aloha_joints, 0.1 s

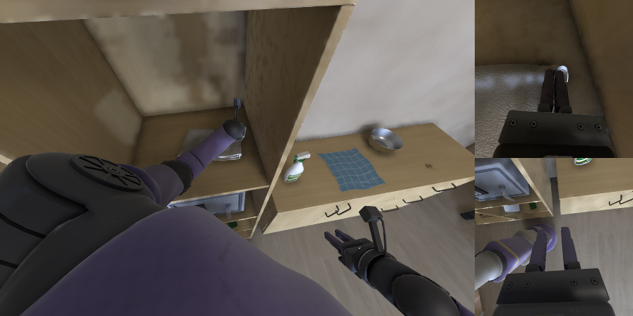R joints 49 69 -96 128 22 -34 -139, 273 -124 1300, 44 43 -79, 71 -71 0, 20. L joints 22 25 -14 72 2 -53 -145, 463 309 1272, 63 31 -71, 38 -92 -6, 2. Torso joints 835. Head 35 55. Camera 75 41 1748, 47 33 -82, 57 -82 0
[0.382, 0.444, -0.251, 1.261, 0.027, -0.919, -2.525, 0.03, 0.858, 1.207, -1.673, 2.239, 0.386, -0.596, -2.421, 0.29, 0.835, 0.609, 0.960]

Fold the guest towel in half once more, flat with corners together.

[0.408, 0.436, -0.244, 1.245, 0.011, -0.954, -2.502, 0.00, 0.857, 1.208, -1.673, 2.240, 0.385, -0.596, -2.420, 0.29, 0.835, 0.610, 0.960]
